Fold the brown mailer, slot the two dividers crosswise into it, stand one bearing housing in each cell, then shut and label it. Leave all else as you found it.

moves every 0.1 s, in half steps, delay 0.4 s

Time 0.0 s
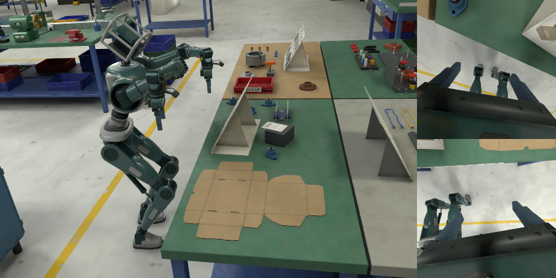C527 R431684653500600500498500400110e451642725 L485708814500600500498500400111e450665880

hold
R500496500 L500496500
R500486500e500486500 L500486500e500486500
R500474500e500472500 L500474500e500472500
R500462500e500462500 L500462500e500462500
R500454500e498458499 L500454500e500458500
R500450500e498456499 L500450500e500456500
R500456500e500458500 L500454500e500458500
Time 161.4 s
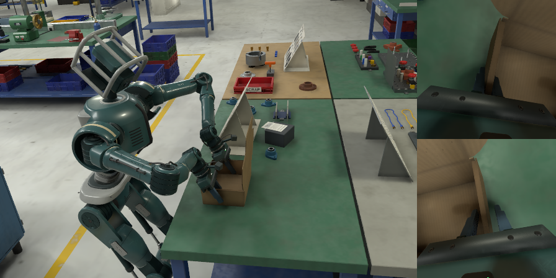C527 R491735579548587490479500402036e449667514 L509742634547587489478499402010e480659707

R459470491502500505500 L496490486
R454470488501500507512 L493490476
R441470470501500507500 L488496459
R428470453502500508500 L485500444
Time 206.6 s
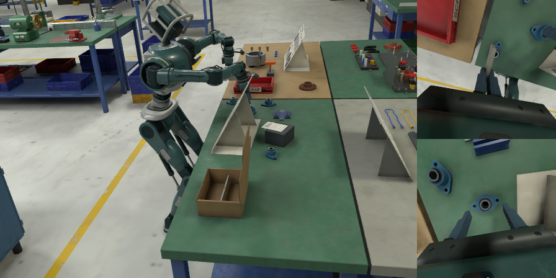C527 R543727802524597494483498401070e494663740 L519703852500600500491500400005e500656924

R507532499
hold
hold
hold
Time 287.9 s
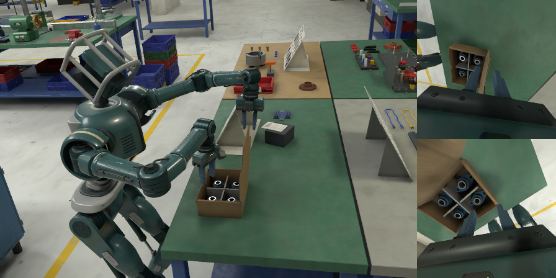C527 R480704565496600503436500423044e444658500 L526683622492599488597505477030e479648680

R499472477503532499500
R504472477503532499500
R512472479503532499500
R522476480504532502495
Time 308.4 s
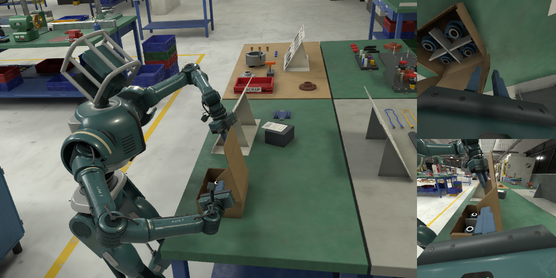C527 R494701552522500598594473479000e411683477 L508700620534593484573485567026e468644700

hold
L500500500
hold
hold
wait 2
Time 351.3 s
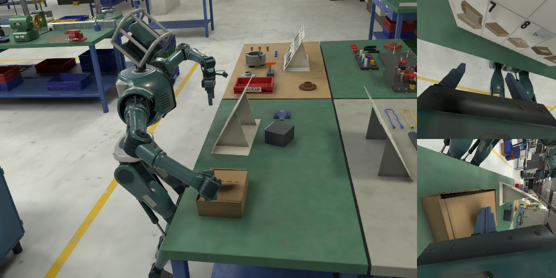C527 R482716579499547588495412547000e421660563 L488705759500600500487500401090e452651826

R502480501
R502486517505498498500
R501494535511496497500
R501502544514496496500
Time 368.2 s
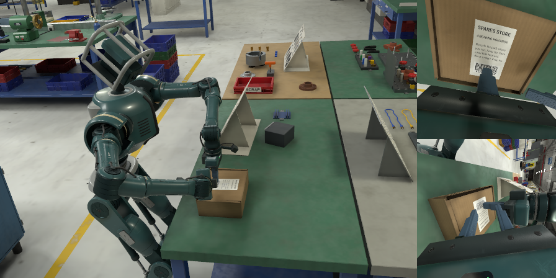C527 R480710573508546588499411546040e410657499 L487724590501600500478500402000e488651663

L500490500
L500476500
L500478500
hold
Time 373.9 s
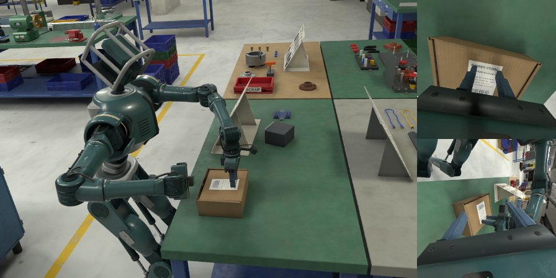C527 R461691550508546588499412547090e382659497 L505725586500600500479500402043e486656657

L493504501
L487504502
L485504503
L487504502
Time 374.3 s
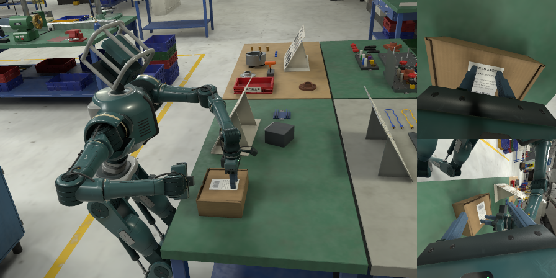C527 R461691550508546588499412547090e382659497 L505727586500600500479500402043e486657657

L487504502
hold
hold
hold
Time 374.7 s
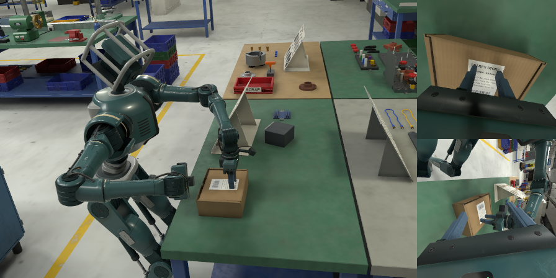C527 R461691550508546588499412547090e382659497 L504727586501600500479500402043e486657658

L486504504e501494503
L478504506e502490508
L474504506
L474504506
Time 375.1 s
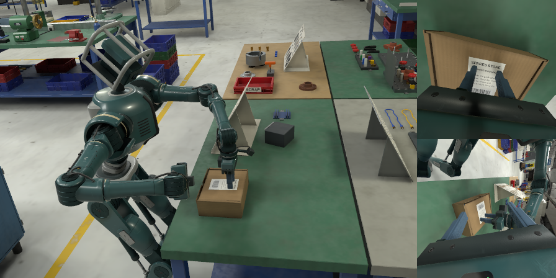C527 R461691550508546588499412547090e382659497 L502727586501600500479500402043e486656659

L474504506
L475504504
L472504505
L472504505
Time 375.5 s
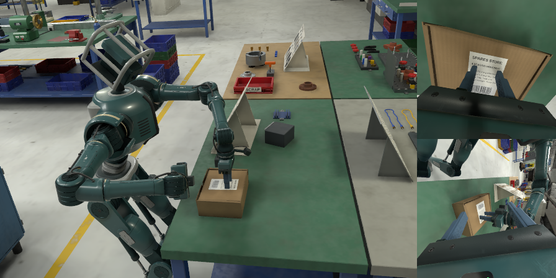C527 R461691550508546588499412547090e382659497 L499727587501600500479500402043e487655660

L474504506
L474502506
L474502506
L471502507
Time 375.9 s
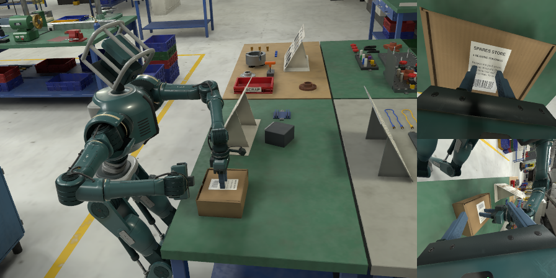C527 R462691550508546588499412547090e382659497 L494727588501600500479500402043e487654661

L471502507
L474502506
L485502503
hold
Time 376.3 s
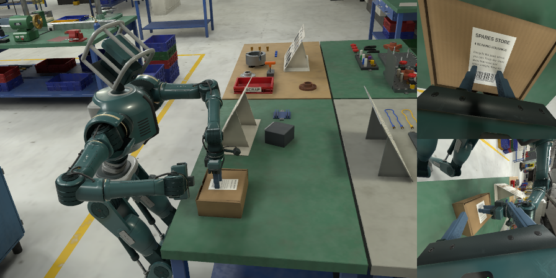C527 R462691550508546588499412547090e382659497 L489727590501600500479500402043e488653663

hold
hold
L503488499
L504476500
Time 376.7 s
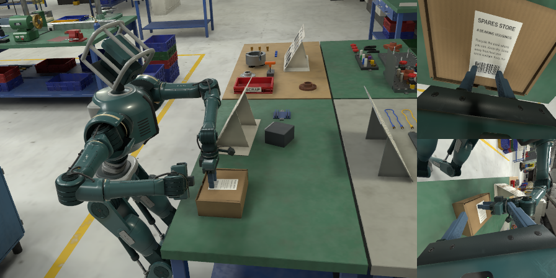C527 R461691550508546588499412547090e382659497 L484727591501600500479500402043e488652663

L504466500
L500464504500500500514
L493456526
L485448549500500500527
L483444559
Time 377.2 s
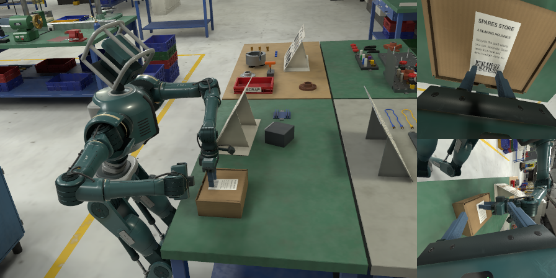C527 R461691549508546588499412547090e382659497 L484725591500600500479500402043e488651664

L484450558
L490470535
hold
hold
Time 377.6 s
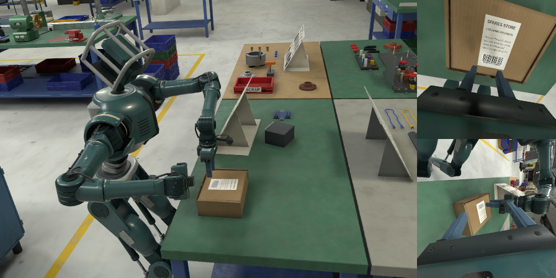C527 R462691549508546588499412547090e382659497 L482715596500600500478500402043e489645670

hold
hold
hold
L492488532500500500510e499484531
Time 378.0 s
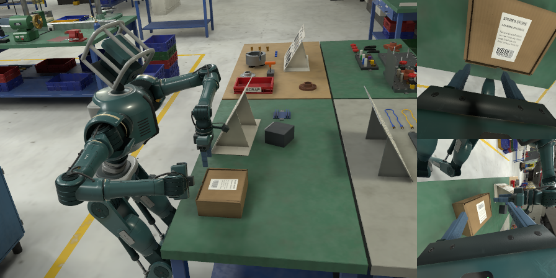C527 R461691550508546588499412547090e382659497 L480708604500600500479500402070e489641678

L484478567500500500520e497476564
L481474581e495478579
L482474579500500500518
L484478578
L483480580502500501512
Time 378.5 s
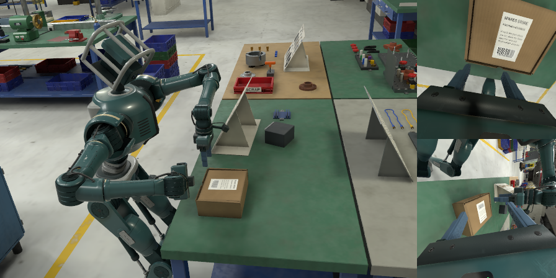C527 R462691549508546588499411547090e382659497 L479707607500600500478500402073e489639681

L483480580
L482482574
L488490546
hold
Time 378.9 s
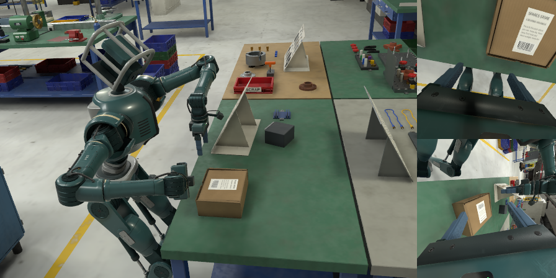C527 R461691549508546588499412547090e382659497 L476702624501600500478500402100e487636698

L500500500
hold
hold
hold
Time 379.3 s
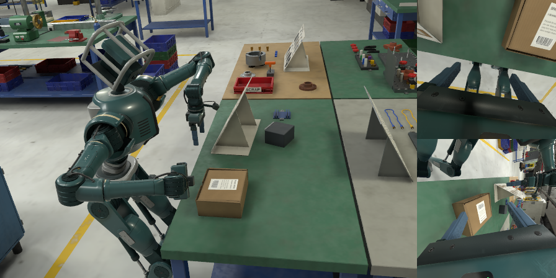C527 R461691550508546588499412547090e382659497 L472698639501600500478500402111e483635713

hold
hold
hold
hold
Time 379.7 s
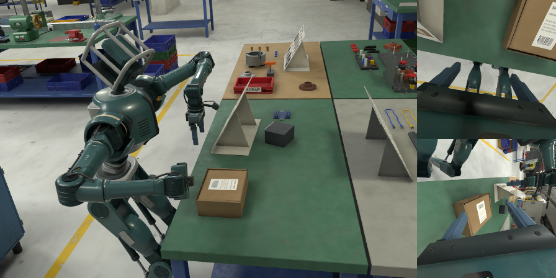C527 R461691550508546588499412547090e382659497 L472698639500600500478500402111e483635713

hold
hold
hold
hold
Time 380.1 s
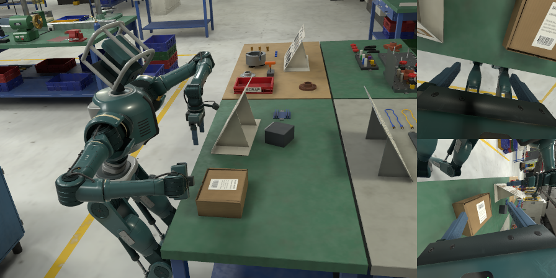C527 R461691550508546588499412547090e382659497 L472698639500600500478501402111e483635713

hold
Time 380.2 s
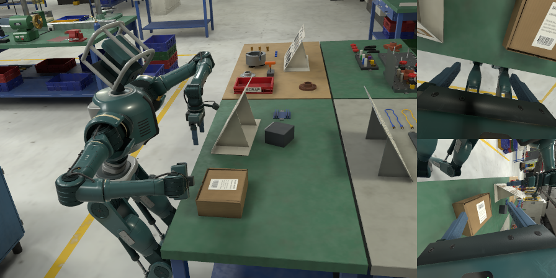C527 R461691550508546588499412547090e382659497 L472698639500600500478501402111e483635713

hold
hold
hold
hold
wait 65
done
